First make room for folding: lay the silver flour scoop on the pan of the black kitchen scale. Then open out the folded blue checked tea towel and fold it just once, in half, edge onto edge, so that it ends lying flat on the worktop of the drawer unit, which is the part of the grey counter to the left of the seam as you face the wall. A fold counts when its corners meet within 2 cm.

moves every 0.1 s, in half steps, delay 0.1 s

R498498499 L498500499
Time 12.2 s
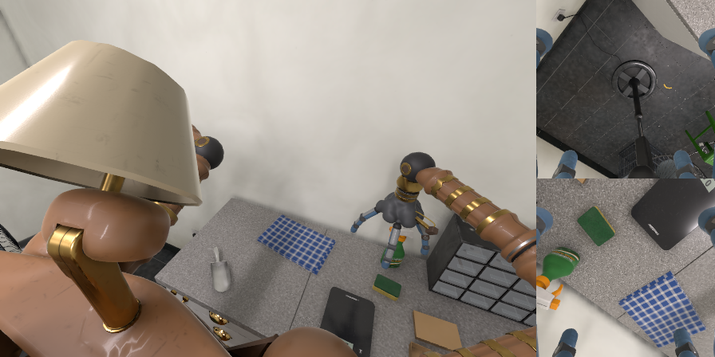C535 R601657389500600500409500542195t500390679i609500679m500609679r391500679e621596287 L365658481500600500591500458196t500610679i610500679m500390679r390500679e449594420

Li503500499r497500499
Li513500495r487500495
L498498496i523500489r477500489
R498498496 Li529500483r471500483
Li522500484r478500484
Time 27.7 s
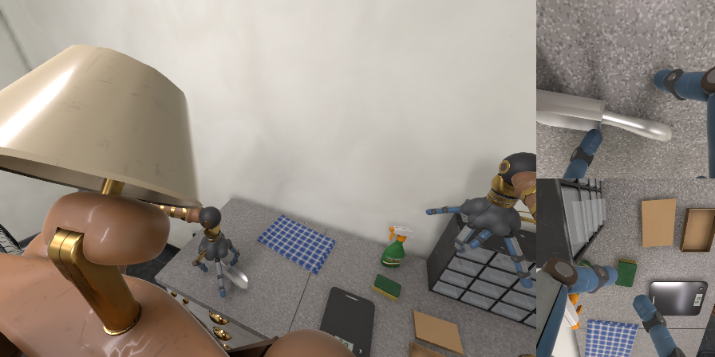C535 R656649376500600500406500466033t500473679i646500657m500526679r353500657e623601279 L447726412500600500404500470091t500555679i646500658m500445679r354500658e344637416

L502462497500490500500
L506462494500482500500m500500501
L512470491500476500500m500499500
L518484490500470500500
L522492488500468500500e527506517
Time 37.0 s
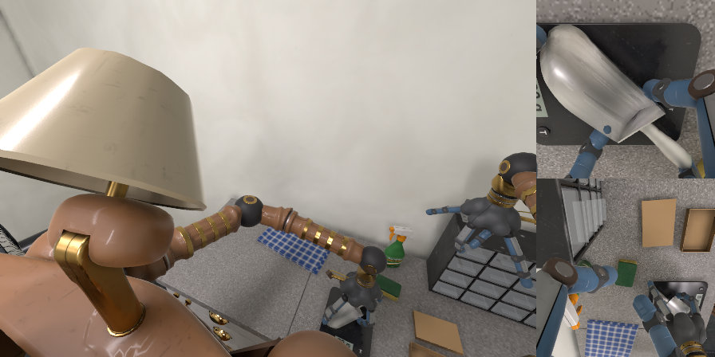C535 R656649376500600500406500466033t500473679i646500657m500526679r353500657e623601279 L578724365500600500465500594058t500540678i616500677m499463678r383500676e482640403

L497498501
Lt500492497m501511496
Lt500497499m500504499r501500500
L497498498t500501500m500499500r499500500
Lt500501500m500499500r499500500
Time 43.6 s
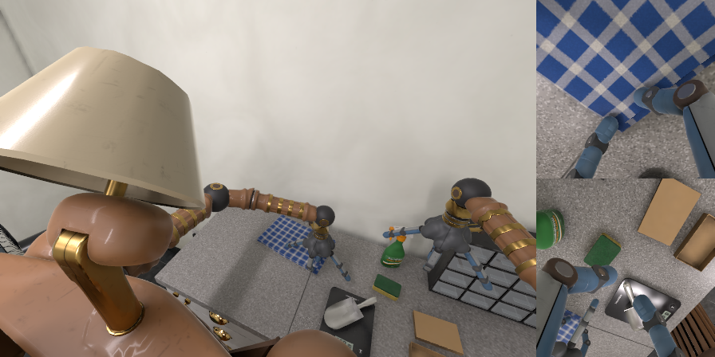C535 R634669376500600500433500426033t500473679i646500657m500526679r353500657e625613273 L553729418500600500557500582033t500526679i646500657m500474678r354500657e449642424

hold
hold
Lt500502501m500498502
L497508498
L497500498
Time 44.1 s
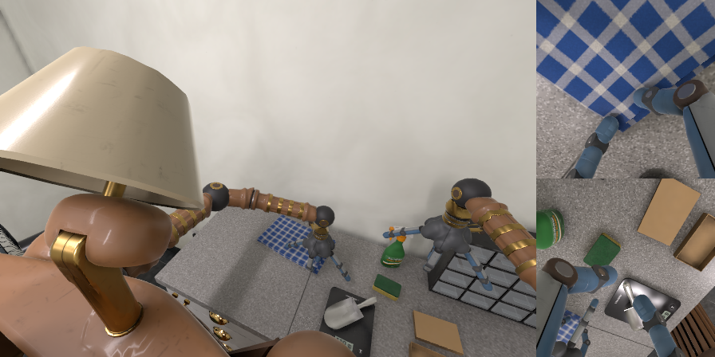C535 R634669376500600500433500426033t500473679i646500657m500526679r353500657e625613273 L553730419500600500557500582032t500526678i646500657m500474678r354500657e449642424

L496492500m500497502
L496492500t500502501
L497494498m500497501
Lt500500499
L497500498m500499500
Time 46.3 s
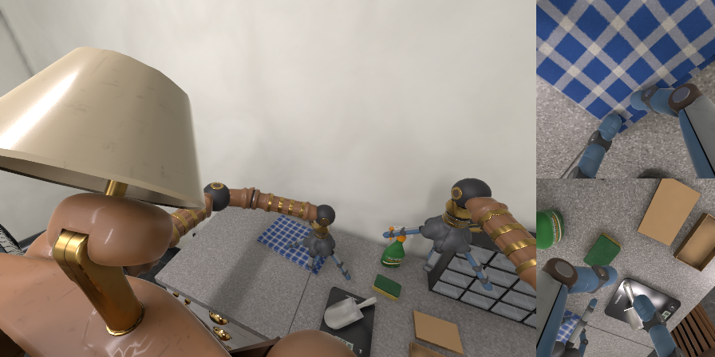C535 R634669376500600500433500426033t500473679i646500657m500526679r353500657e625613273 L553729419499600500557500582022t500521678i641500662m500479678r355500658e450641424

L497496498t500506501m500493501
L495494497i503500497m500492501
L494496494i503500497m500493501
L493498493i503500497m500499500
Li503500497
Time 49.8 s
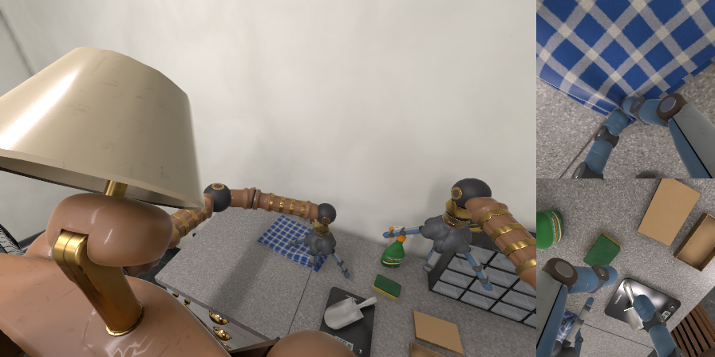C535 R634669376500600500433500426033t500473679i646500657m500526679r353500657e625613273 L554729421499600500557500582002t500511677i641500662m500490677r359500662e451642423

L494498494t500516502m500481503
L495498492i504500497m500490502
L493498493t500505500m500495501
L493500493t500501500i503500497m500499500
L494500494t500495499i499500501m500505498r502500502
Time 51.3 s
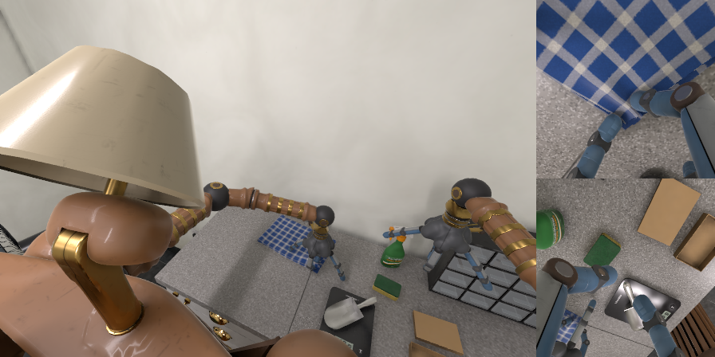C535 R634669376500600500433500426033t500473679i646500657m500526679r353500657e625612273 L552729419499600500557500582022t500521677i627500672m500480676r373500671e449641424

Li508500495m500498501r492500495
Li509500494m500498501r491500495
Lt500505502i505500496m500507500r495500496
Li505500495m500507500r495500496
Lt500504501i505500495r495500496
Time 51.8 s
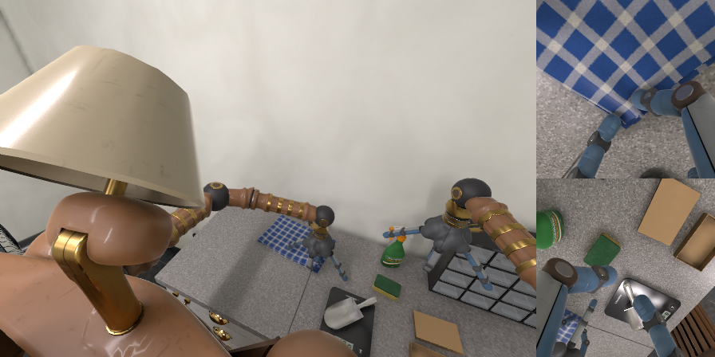C535 R634669376500600500433500426033t500473679i646500657m500526679r353500657e625612273 L552729419500600500557500582024t500524678i636500665m500480678r364500666e449641424

Li505500495m500504500r495500495
Li502500497m500502501r495500495
Lr495500495
Lr499500499
hold
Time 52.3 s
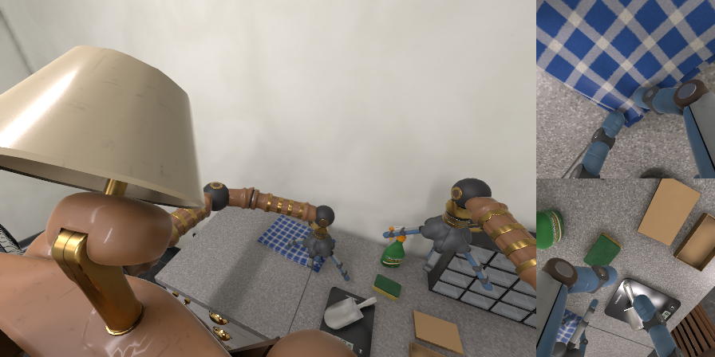C535 R634669376500600500433500426033t500473679i646500657m500526679r353500657e625612273 L552729419500600500557500582022t500526678i638500662m500485679r358500660e449641424

Lr502500501
hold
Lr502500501
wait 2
L498492499
L500484500
L505486508
L508492517i502500499
L506502513
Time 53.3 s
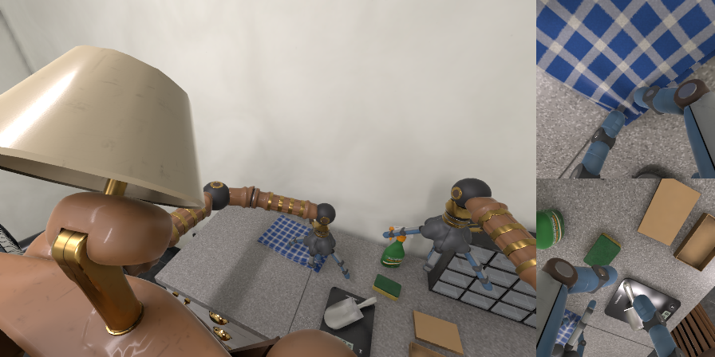C535 R634669376500600500433500426033t500473679i646500657m500526679r353500657e625612273 L553727420500600500557500582022t500527679i638500662m500485679r360500661e450640424

L501510503
L497510498501500498500
L497506498
hold
hold
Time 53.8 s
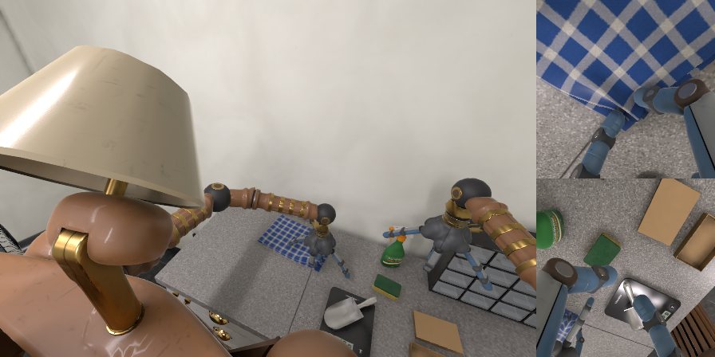C535 R634669376500600500433500426033t500473679i646500657m500526679r353500657e625612273 L554729421500600500557500582022t500527679i640500660m500485679r360500661e451642423

hold
L498500499
hold
L497500498
hold
hold
Lm500493500
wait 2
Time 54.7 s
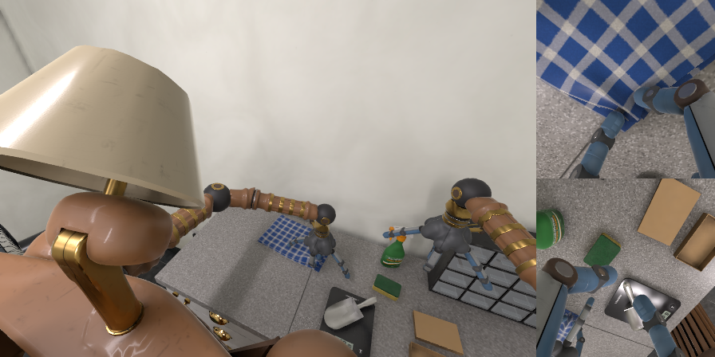C535 R634669376500600500433500426033t500473679i646500657m500526679r353500657e625612273 L554729421500600500557500582025t500527679i640500660m500483678r360500661e451642423

Lm500493500
Lm500493500
Lm500493500
Lm500493499
Lm500493499
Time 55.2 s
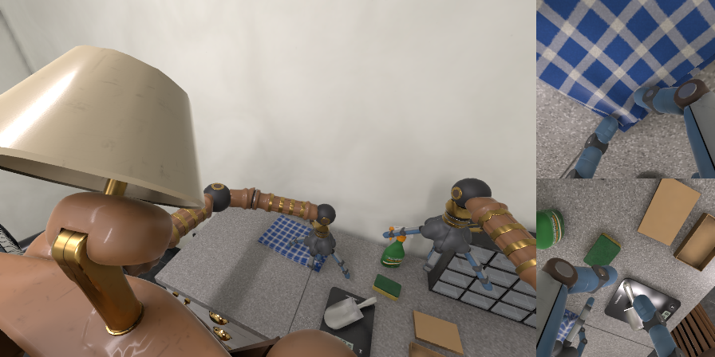C535 R634669376500600500433500426033t500473679i646500657m500526679r353500657e625612273 L554729421500600500557500582035t500527679i640500660m500473678r360500661e450642423

Lm500492500
Lm500491501
hold
Lm500496501
L498498499
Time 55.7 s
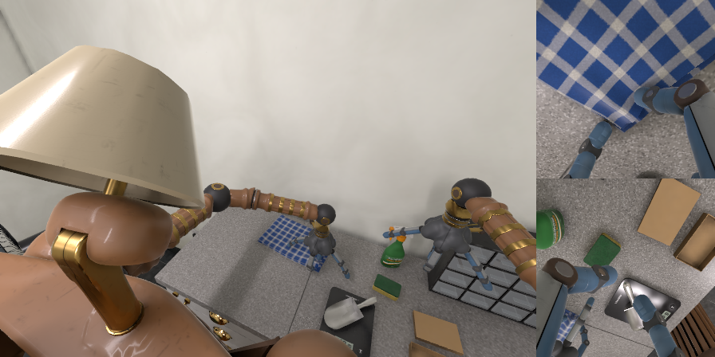C535 R634669376500600500433500426033t500473679i646500657m500526679r353500657e625612273 L554729421500600500557500582046t500527679i640500660m500461678r360500661e450642423

L498486499
L497474501
L504470509
L510472518e519484493
L516484531e531490488
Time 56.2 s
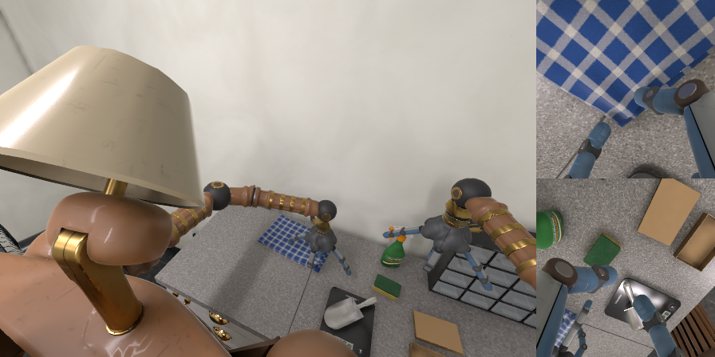C535 R634669376500600500433500426033t500473679i646500657m500526679r353500657e625612273 L555725423500600500557500582047t500527679i640500660m500461679r360500661e451640424

L517496541e527500486
L509504527
L500508507
L495514497
L495514497
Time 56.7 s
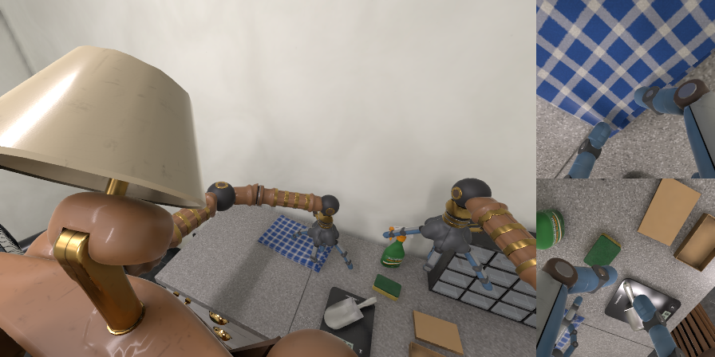C535 R634669376500600500433500426033t500473679i646500657m500526679r353500657e625612273 L558725429500600500557500582047t500527679i640500660m500461679r360500661e455639422

L494514494
L494514494
L494510494
L496506495
L495502497
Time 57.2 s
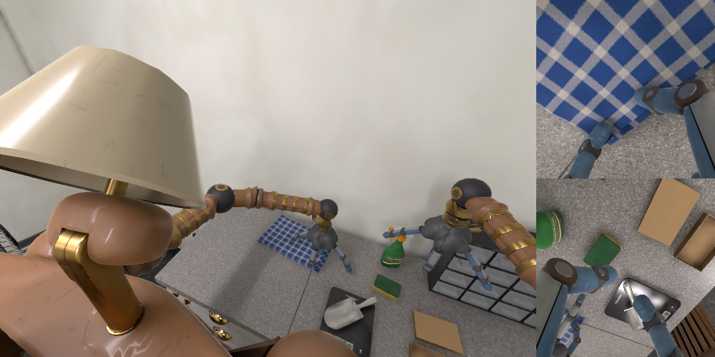C535 R634669376500600500433500426033t500473679i646500657m500526679r353500657e625612273 L558729428500600500557500582047t500527679i640500660m500461679r360500661e454642422

hold
hold
hold
L498486499
L497470498
L490468487
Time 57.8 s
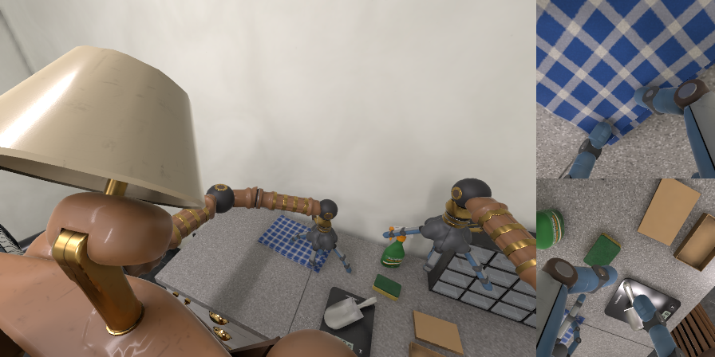C535 R634669376500600500433500426033t500473679i646500657m500526679r353500657e625612273 L558728428500600500557500582046t500527679i640500660m500461679r360500661e454642422

L479476473e491488506
L469488460e485490509
L464496455
L475500468
L490500489
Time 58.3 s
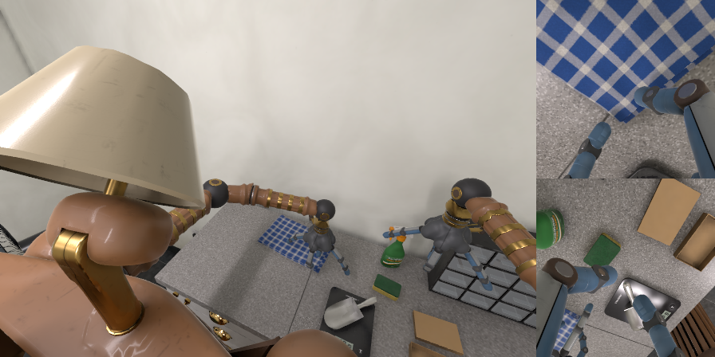C535 R634669376500600500433500426033t500473679i646500657m500526679r353500657e625612273 L552724420500600501557499582047t500527679i640500660m500461679r360500661e448638425

hold
hold
Lt500491501m500502500
hold
Lt500490499
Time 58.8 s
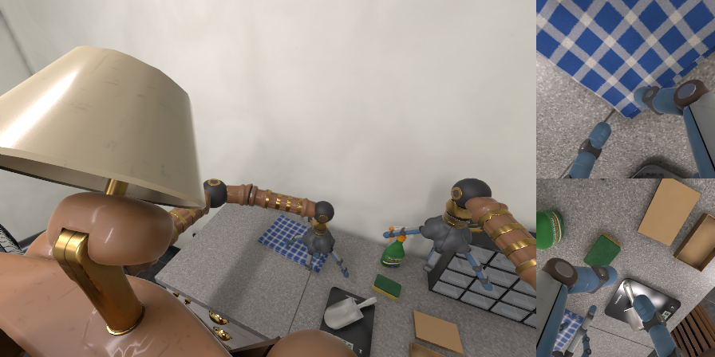C535 R634669376500600500433500426033t500473679i646500657m500526679r353500657e625613273 L551724419500600500557500582045t500525679i640500660m500461679r360500661e447639425

Lt500494499
hold
Lt500499500
hold
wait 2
L496512495504500498500
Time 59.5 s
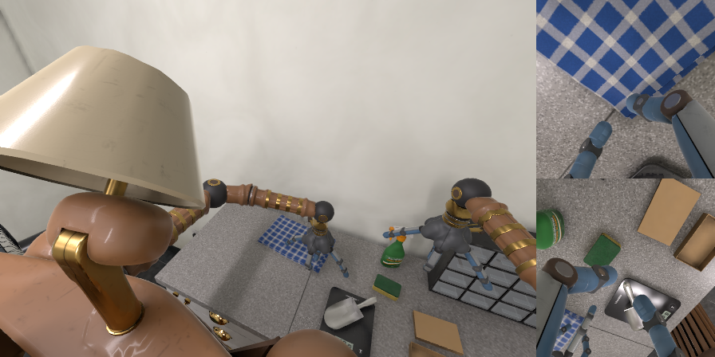C535 R634669376500600500433500426033t500473679i646500657m500526679r353500657e625612273 L551724419500600500557500582033t500515679i640500660m500463679r360500661e447639425

L494524494505500496500
L494524494504500498500
L497516498
L497510498501500498500
L498504499
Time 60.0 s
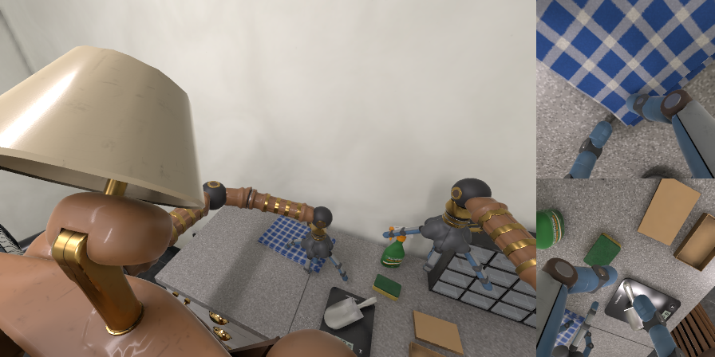C535 R634669376500600500433500426033t500473679i646500657m500526679r353500657e625612273 L551729418501600503557497582033t500515679i640500660m500463679r360500661e447641425

L497500501
L496500500
hold
hold
Lm500506501
hold
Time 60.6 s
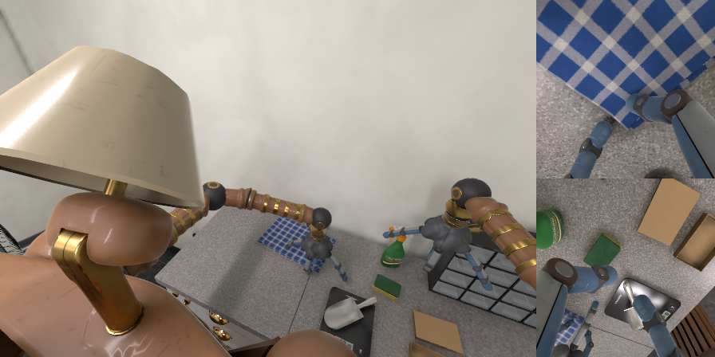C535 R634669376500600500433500426033t500473679i646500657m500526679r353500657e625612273 L551730418502600503557496582032t500514679i640500660m500463679r360500661e446642425

Lm500507500
Lm500508499
Lm500506499
Lm500503499
hold
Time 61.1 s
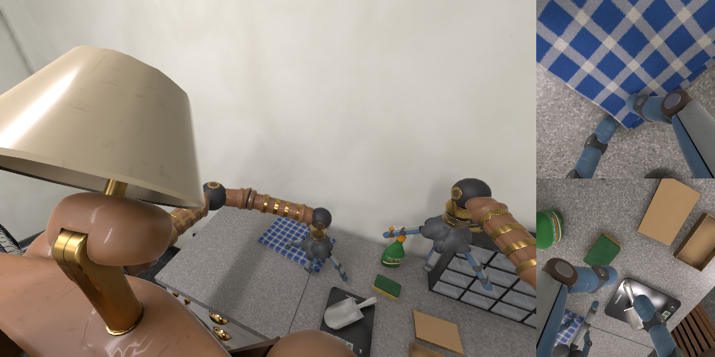C535 R634669376500600500433500426033t500473679i646500657m500526679r353500657e625612273 L551730418502600503557496582022t500514679i640500660m500473679r360500661e446642425

Lm500499500
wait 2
L498498499492500505500
L499498502488500509500
L502498501484500511500
L500498500483500513500e539504482
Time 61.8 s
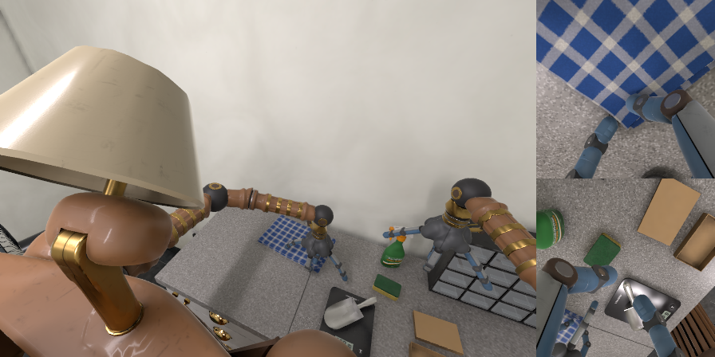C535 R634669376500600500433500426033t500473679i646500657m500526679r353500657e625612273 L551729418498600497557504582022t500514679i640500660m500473679r360500661e448643424

L498498499489500507500
L498498499496500502500
hold
hold
L497500498
Lm500497500
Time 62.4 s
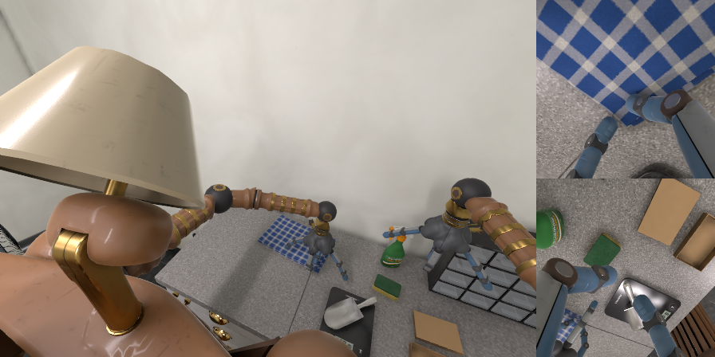C535 R634669376500600500433500426033t500473679i646500657m500526679r353500657e625612273 L551729418493599490557512581022t500514679i640500660m500473679r360500661e452643422

Lm500495500
hold
hold
hold
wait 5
L495502497509500494500
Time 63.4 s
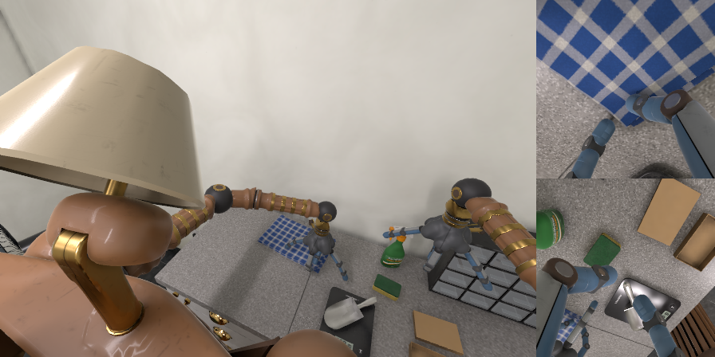C535 R634669376500600500433500426033t500473679i646500657m500526679r353500657e625613273 L551729418493599490557512581027t500514679i640500660m500468679r360500661e452643423

L495502497517500487500
L495500497513500490500
hold
hold
L498500499
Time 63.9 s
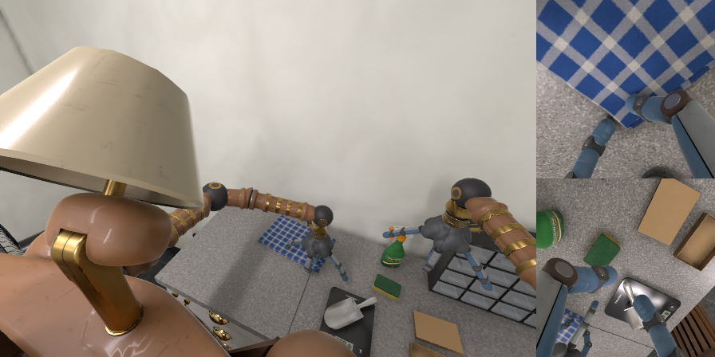C535 R634669376500600500433500426033t500473679i646500657m500526679r353500657e625613273 L551729418499600499557502582027t500514678i640500660m500468679r360500661e448642425

hold
hold
Lm500507501
hold
Lm500507500
Lm500507499
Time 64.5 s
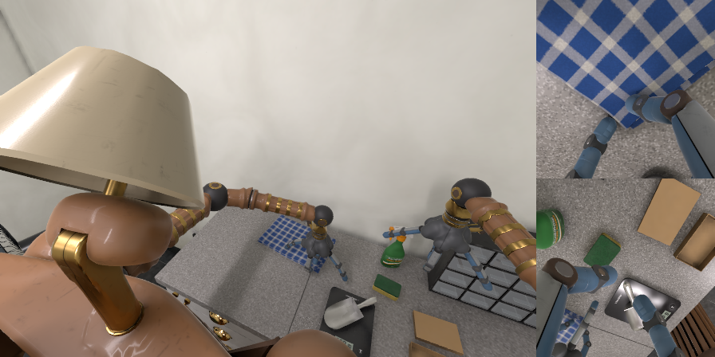C535 R634669376500600500433500426033t500473679i646500657m500526679r353500657e625613273 L551729418499600498557502582022t500514678i640500660m500472680r360500661e448642425

Lm500506499
hold
hold
hold
hold
L499498502488500509500
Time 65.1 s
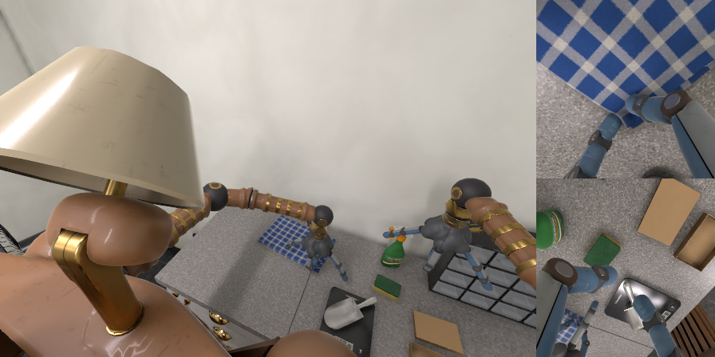C535 R634669376500600500433500426033t500473679i646500657m500526679r353500657e625613273 L551729418499600498557502582015t500514678i640500660m500480679r360500661e448642425

L500496504478500517500
L501496503483500513500
hold
hold
hold
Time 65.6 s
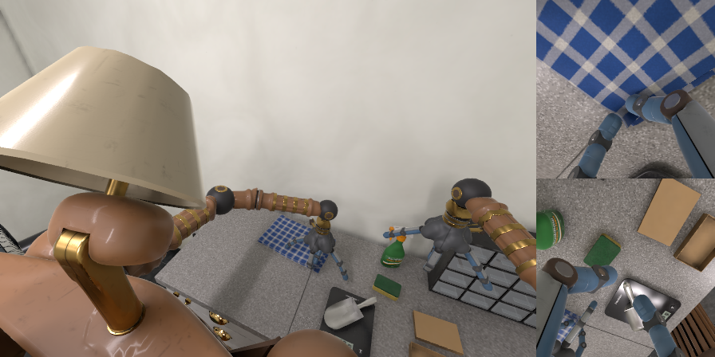C535 R634669376500600500433500426033t500473679i646500657m500526679r353500657e625613273 L551729418491599487557516581015t500514678i640500660m500480679r360500661e454644422

Lt500498500i506500497m500502500r494500497
L500498500t500496500m500505500
Lt500496500
L499496502t500496500m500505500
Lt500495500m500505500
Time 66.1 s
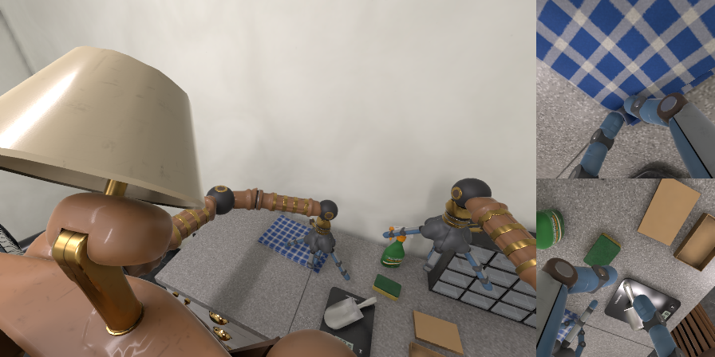C535 R634669376500600500433500426033t500473679i646500657m500526679r353500657e625613273 L551729419491599487557516581008t500511679i646500657m500483679r354500657e454643422

Lt500495500m500506500
Lt500495500m500506499
Lt500494501m500507499
Lm500509500
Lm500511500
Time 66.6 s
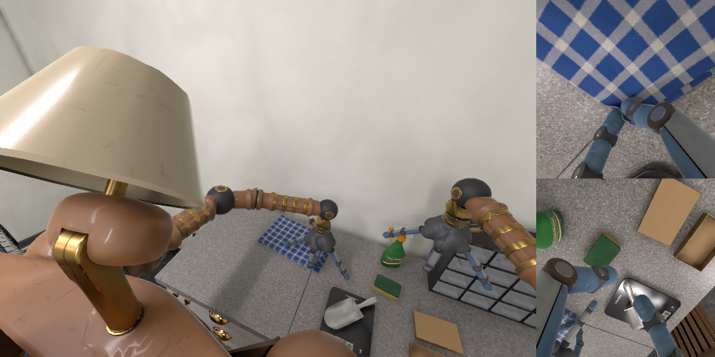C535 R634669376500600500433500426033t500473679i646500657m500526679r353500657e625612273 L551728419491599487557516581000t500506681i646500657m500486681r355500658e454643422

Lt500488494i499500501m500517490r501500500
Lt500477487i496500504m500530478r504500503
Lt500467479i492500507m500541465r507500506
Lt500468479i491500507m500542465r506500505
Li491500507m501541467r506500504
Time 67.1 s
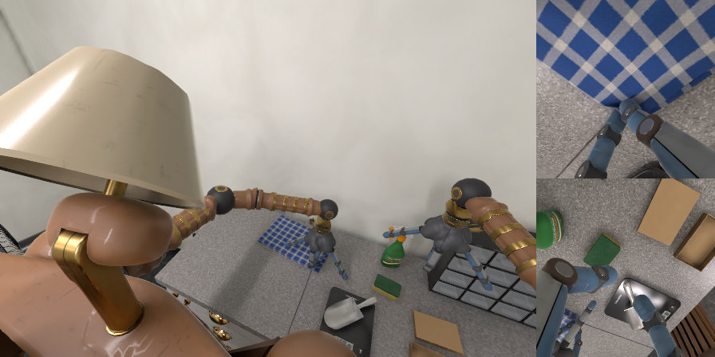C535 R634669376500600500433500426033t500473679i646500657m500526679r353500657e625612273 L552729419491599487557516581000t500504681i642500661m499490681r362500665e454643421

Li492500506r506500504
Li492500505
Lt500490495i505500496m502511492r495500496
Lt500508503i505500496m502494501r495500496
Lm502494501r495500496
